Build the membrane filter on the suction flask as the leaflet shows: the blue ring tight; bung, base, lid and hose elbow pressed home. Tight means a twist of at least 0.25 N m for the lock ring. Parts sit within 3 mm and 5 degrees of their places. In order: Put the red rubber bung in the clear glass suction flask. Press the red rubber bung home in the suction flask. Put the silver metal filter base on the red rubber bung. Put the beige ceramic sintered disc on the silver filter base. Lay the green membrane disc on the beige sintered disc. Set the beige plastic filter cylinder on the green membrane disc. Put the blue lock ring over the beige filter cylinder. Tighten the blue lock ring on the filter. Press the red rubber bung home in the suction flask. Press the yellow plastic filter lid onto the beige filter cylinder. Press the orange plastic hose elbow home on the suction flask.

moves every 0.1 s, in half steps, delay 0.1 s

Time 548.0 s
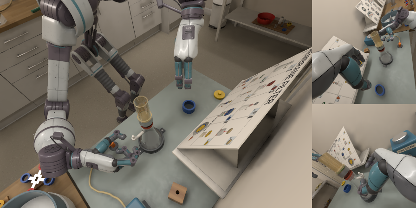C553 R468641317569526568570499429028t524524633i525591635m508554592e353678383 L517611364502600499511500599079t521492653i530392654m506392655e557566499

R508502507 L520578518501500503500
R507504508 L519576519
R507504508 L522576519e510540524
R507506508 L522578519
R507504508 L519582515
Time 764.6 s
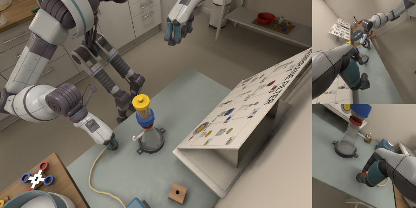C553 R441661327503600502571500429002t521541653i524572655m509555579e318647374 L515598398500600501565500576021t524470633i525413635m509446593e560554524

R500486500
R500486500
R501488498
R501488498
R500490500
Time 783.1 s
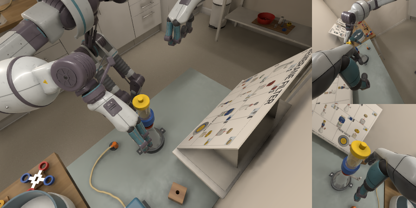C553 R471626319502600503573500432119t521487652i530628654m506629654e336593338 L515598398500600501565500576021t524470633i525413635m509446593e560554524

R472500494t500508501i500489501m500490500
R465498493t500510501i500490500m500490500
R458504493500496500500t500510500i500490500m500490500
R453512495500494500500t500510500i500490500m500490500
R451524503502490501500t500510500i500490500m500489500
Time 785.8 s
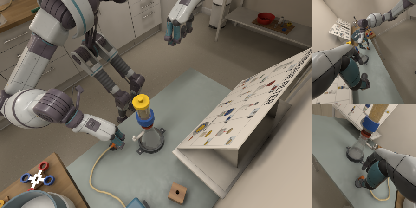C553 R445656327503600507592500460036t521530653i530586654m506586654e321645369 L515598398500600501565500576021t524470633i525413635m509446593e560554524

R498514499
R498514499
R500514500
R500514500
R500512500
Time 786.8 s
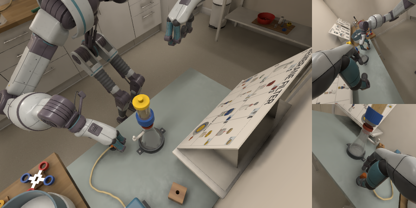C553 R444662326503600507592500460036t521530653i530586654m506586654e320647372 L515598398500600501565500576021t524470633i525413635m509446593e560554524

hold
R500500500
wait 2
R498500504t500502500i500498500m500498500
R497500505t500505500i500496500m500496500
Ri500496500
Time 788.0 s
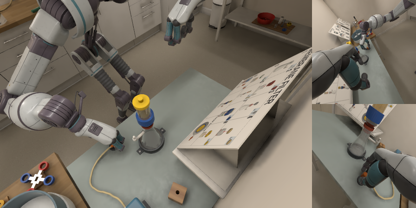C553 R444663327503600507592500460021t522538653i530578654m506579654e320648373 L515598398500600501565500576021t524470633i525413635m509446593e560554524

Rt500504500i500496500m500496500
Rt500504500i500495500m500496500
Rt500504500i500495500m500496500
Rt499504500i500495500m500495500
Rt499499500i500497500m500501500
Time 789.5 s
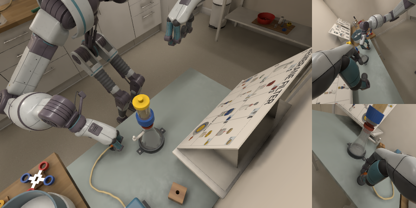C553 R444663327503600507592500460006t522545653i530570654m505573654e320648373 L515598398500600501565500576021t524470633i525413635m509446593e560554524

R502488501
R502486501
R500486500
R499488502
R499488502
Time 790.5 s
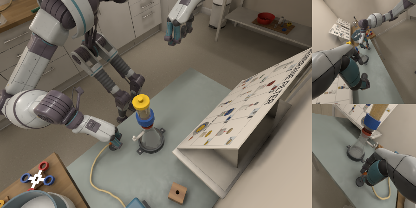C553 R444657327503600507592500460006t522545653i530570654m505573654e320646370 L515598398500600501565500576021t524470633i525413635m509446593e560554524

R499486502
R499488502
R500490500
R502494501
hold
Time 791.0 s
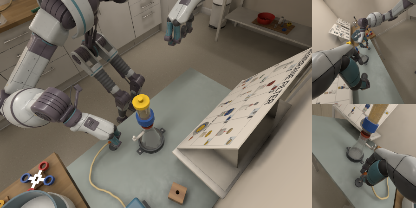C553 R444654327503600507592500460006t522545653i530570654m505573654e321645369 L515598398500600501565500576021t524470633i525413635m509446593e560554524

hold
R500498500
R501494498
R502486496
R505476496500498500500
R506468494
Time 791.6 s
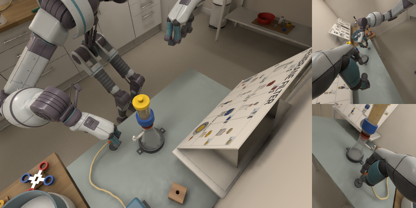C553 R444652327503600507592500461006t522545653i530570654m505573654e321643367 L515598398500600501565500576021t524470633i525413635m509446593e560554524

R507462492500496500500
R504458493
R503456495500496500500
R505454496
R507456495500496500500
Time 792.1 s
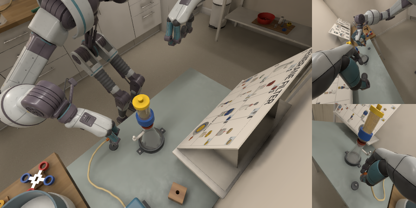C553 R446643326503600507593500463006t522545653i530570654m505574654e323639363 L515598398500600501565499576021t524470633i525413635m509446593e560554524

R510456494
R510456494500496500500
R513452493500496500500
R515454492
R520458493500496500500
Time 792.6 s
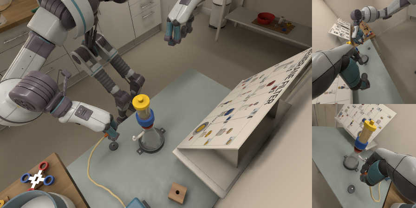C553 R448631324503600507594500466005t522545652i530569654m505574654e327630354 L515598398500600501565499576021t524470633i525413635m509446593e560554524

R524464493t501508498i499496499m501494497
R532468492500496500500
R537478490
R540484490498496499500
R540492490498496499500t501509497
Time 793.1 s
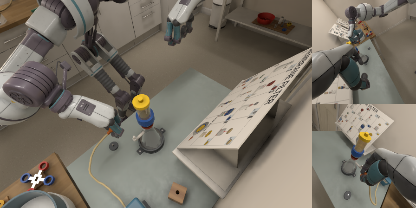C553 R456623322502600507595501469006t522545653i530569654m506573654e331618346 L515598398500600501565499576021t524470633i525413635m509446593e560554524

R541496491
R545502492501496498500t500508498
R545506492t500509497i500495498m501494497
R541508492498496499500t500511497i500494498m501493497
R533510497t501513496
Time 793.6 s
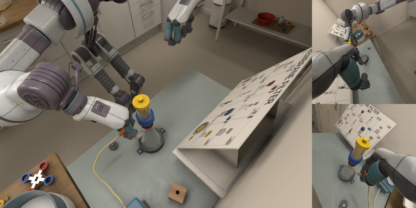C553 R466623320502600507596500472005t522545653i530569654m506573654e334603340 L515598398500600501565499576021t524470633i525413635m509446593e560554524

R523512503i499494498
R513512505501498498500t500510497i499495498
R507508504t499508497
R502502501t499508498i499496499
hold
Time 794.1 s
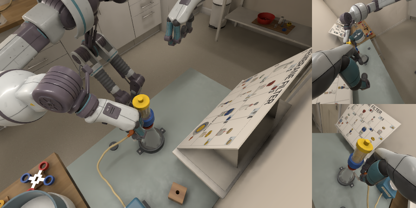C553 R471626320502600507596500474005t523545653i530568654m506573654e335598339 L515598398500600501565499576021t524470633i525413635m509446593e560554524

Rm500494498
hold
Ri500497499
Rt498509497m501494497
hold
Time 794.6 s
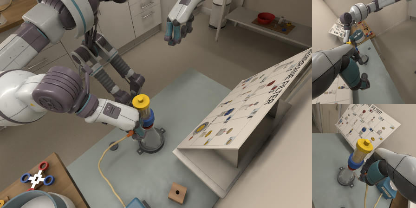C553 R471625320502600507596500474005t523545653i529568654m505573655e335599339 L515598398500600501565500576021t524470633i525413635m509446593e560554524

hold
hold
hold
hold
hold
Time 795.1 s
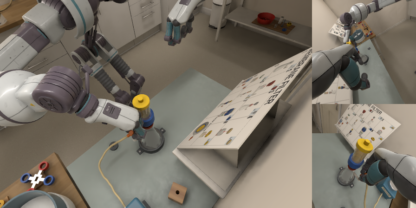C553 R471626320502600507596500474005t523545653i529568654m506573655e335599339 L515598398500600501565500576021t524470633i525413635m509446593e560554524

hold
hold
hold
hold
hold
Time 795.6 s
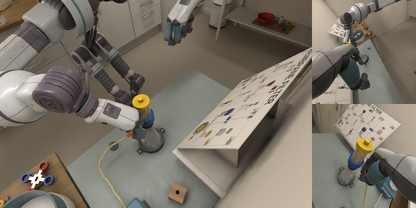C553 R471626320502600507596500474005t523545653i529568654m506573655e335599339 L515598398500600501565500576021t524470633i525413635m509446593e560554524

hold
Rt497508497i500498499
hold
hold
hold
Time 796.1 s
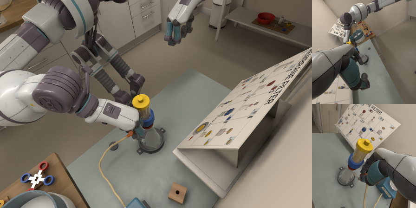C553 R471626320502600507596500474005t522545653i529567653m506573655e335599339 L515598398500600501565500576021t524470633i525413635m509446593e560554524

hold
hold
hold
hold
hold
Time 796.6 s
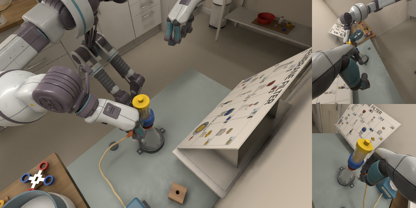C553 R471626320502600507596500474005t522545653i529567653m506574655e335599339 L515598398500600501565500576021t524470633i525413635m509446593e560554524

hold
hold
hold
hold
hold
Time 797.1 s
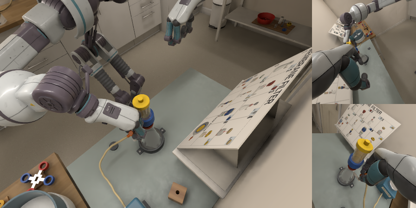C553 R471626320502600507596500474005t522545653i529567653m506574655e335599339 L515598398500600501565500576021t524470633i525413635m509446593e560554524

hold
hold
hold
Rt497509497i501500500m500492497
hold
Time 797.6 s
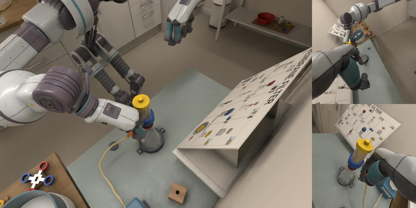C553 R471626320502600507596500474005t522545653i529567653m506574655e335599339 L515598398500600501565500576021t524470633i525413635m509446593e560554524

hold
hold
Rt497508498i499496499
hold
hold
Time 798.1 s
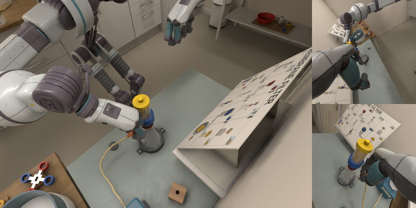C553 R471626320502600507596500474004t522545653i530567653m505574655e335599339 L515598398500600501565500576021t524470633i525413635m509446593e560554524

Rt498510497m501492496
hold
hold
hold
hold
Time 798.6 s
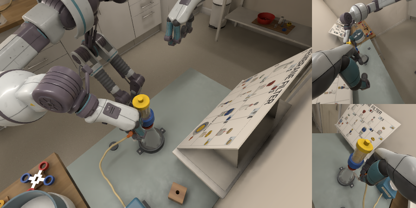C553 R471625320502600507596500474004t521545653i529565653m505574655e335599339 L515598398500600501565500576021t524470633i525413635m509446593e560554524

hold
hold
hold
hold
hold
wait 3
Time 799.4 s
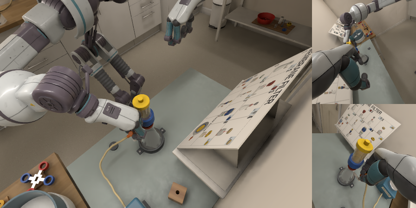C553 R471626320502600507596500474004t521545653i529565653m505574655e335599339 L515598398500600501565500576021t524470633i525413635m509446593e560554524

hold
hold
hold
hold
hold
hold
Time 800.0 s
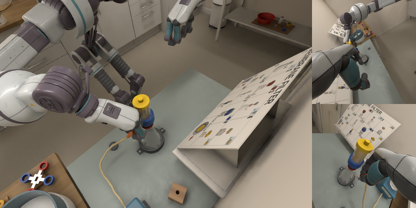C553 R471626320502600507596500474004t521545653i529564653m505574655e335599339 L515598398500600501565500576021t524470633i525413635m509446593e560554524

hold
Rt497510497i500500499
hold
hold
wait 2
Rm501491495
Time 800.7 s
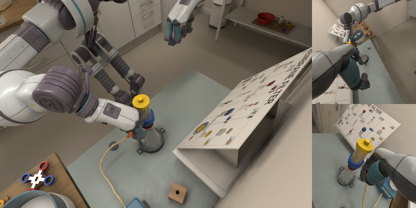C553 R471626320502600507596500474004t521545653i529565652m505574655e335599339 L515598398500600501565500576021t524470633i525413635m509446593e560554524

Rt498510496i500499500
Rm501490496
hold
hold
hold
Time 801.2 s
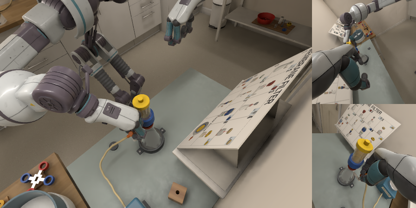C553 R471626320502600507596500474003t521545653i530565652m506574655e335599339 L515598398500600501565500576021t524470633i525413635m509446593e560554524

Rt498511496m501490495
hold
hold
Rt498512496i500499500
R500500500
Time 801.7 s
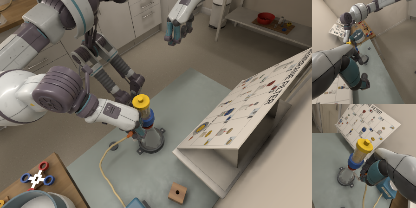C553 R471626320502600507596500474003t521546652i530564652m506574654e335599339 L515598398500600501565500576021t524470633i525413635m509446593e560554524

R498502499
hold
R496502498
R497502496
R496502495
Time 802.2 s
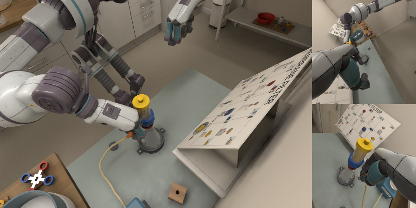C553 R470626320502600507596500474003t521546652i530564652m506574654e335600339 L515598398500600501565500576021t524470633i525413635m509446593e560554524

R497502496
R496504498
R498506499
R498506499
R500504500
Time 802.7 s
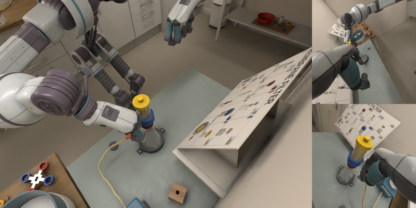C553 R469627319502600507596500474003t521546652i530564653m506574654e335602340 L515598398500600501565500576021t524470633i525413635m509446593e560554524

R502504501
R502506501
R502506501
R500506500
hold
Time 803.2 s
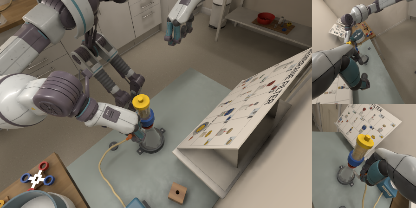C553 R470628319502600507596500474003t522546652i530564653m506574654e334602340 L515598398500600501565500576021t524470633i525413635m509446593e560554524

R500502500
hold
Rm500489495
hold
Rt497509497i500501500m500490495
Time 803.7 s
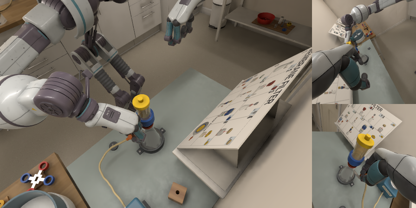C553 R470629319502600507596500474003t522546652i530564653m505574654e334602340 L515598398500600501565500576021t524470633i525413635m509446593e560554524

Rt497507498i500502501m501491496
Rt497504499i500504501m501493497
Ri500501500
hold
hold
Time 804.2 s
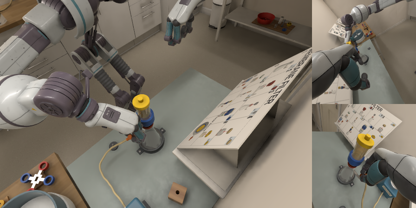C553 R470629319502600507596500474005t521544653i530567653m505574654e334602340 L515598398500600501565500576021t524470633i525413635m509446593e560554524

hold
hold
hold
hold
hold
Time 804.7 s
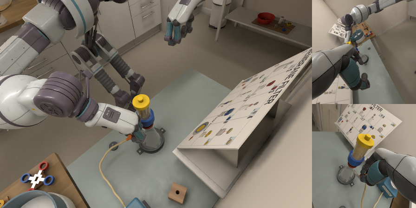C553 R470629319502600507596500474005t521544653i530566653m505574654e334602340 L515598398500600501565500576021t524470633i525413635m509446593e560554524

hold
Rm501494498
Rt498505498m501495498
hold
hold
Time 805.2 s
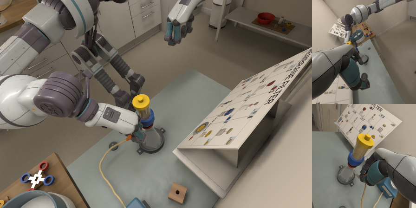C553 R470629319502600507596500474005t521544653i530566653m506574654e334602340 L515598398500600501565500576021t524470633i525413635m509446593e560554524

hold
hold
hold
hold
hold
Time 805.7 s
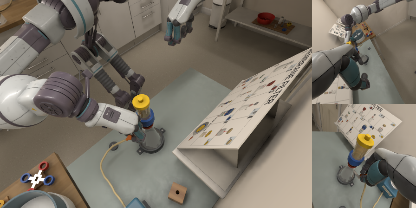C553 R470629319502600507596500474005t521544653i530566653m506574654e334602340 L515598398500600501565500576021t524470633i525413635m509446593e560554524

hold
R499500502
R499502502
R501504503
R504504502
Rt500505499
R505504503t500507498i500499500m500494498
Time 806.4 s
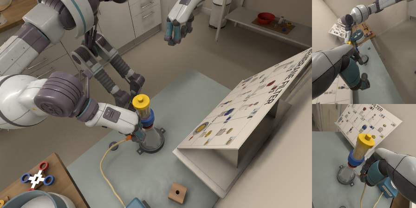C553 R470629319502600507596500474005t520544653i530566653m506573654e334602340 L515598398500600501565500576021t524470633i525413635m509446593e560554524

R504506505t501509498i500498500
Rt500510497i500497499m500494498
R503506504t501512497i500497499
R505508503t500512496i500497498m500493497
R500500500i500498499
